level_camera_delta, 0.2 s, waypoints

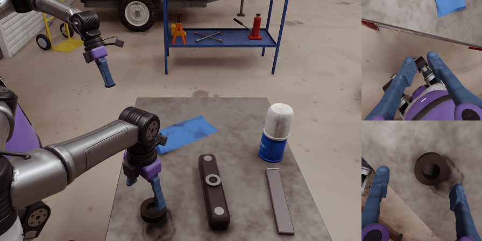R -89 589 521, 0 100 0, 71 0 -71, 100. L -248 501 936, 31 90 -31, 41 -42 -81, 20. Camera 658, 0 58 82, 100 0 0

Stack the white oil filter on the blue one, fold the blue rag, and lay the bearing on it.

R516515496499499500500 L500500500
